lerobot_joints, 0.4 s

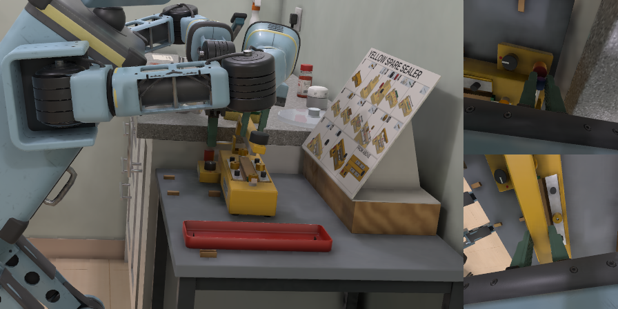R joints 130 7 -84 86 -75 99 -9, 464 30 150, -12 0 -99, 99 -1 -12, 25. L joints 141 48 -104 131 -81 82 80, 390 185 87, 0 0 -100, 1 100 0, 14. Torso joints 330. Base. Camera 217 -1636 536, 12 96 -25, 99 -10 9
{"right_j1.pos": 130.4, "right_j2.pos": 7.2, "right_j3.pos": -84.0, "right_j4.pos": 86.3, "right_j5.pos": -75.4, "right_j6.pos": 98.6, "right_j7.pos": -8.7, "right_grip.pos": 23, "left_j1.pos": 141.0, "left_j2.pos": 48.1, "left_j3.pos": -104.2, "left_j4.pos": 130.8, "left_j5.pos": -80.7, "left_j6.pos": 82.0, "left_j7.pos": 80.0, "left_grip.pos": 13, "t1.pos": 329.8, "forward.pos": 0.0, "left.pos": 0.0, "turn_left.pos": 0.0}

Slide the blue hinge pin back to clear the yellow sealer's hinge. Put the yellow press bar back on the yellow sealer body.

{"right_j1.pos": 129.3, "right_j2.pos": 7.0, "right_j3.pos": -84.3, "right_j4.pos": 84.7, "right_j5.pos": -74.9, "right_j6.pos": 98.9, "right_j7.pos": -10.1, "right_grip.pos": 0, "left_j1.pos": 141.0, "left_j2.pos": 48.1, "left_j3.pos": -104.2, "left_j4.pos": 130.8, "left_j5.pos": -80.7, "left_j6.pos": 82.0, "left_j7.pos": 80.1, "left_grip.pos": 0, "t1.pos": 329.8, "forward.pos": 0.0, "left.pos": 0.0, "turn_left.pos": 0.0}
